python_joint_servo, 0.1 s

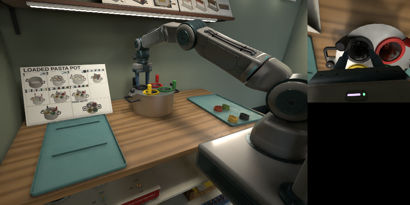R joints -20 61 -16 44 14 76 -6, 737 169 1043, 0 0 -100, 25 -97 0, 60. Torso joints 615. Base. Camera -141 531 1308, 83 -42 -38, -44 -90 2
arm.servo_j([-0.344, 1.066, -0.273, 0.777, 0.246, 1.320, -0.107])
arm.gripper.move(0.060)
torso.move(0.615)
base.move(0.000, 0.000, 0.000)

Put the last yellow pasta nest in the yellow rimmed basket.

arm.servo_j([-0.343, 1.045, -0.274, 0.788, 0.243, 1.328, -0.111])
